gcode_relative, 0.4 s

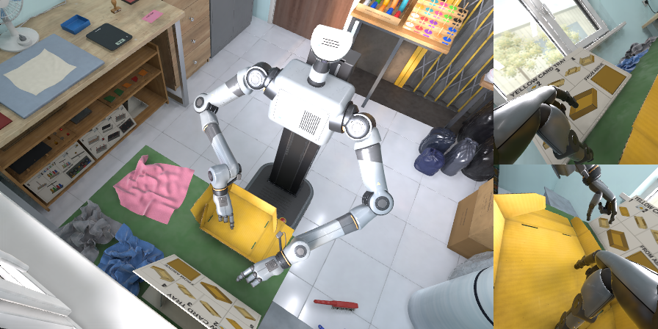R 510 -79 14, 1 1 -100, 69 72 2, 71, tips 17 -14 121, 29 103 124, 6 44 75, -13 40 67. L 693 148 87, 45 -24 -86, -76 42 -50, 52, tips 17 0 124, 28 -93 125, 6 -44 75, -13 -41 67. Base. Camera 959 192 1274, -49 -23 -84, -53 84 8

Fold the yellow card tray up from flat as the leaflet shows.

T1 G91 G1 X0.0 Y0.0 Z0.0 A0.0 B0.0 C0.0 S54.8
T1 M100 (thumb) -0.6 -1.7 -0.8
T2 G91 G1 X-63.4 Y-7.8 Z-7.4 A0.0 B0.0 C0.0 S52.3
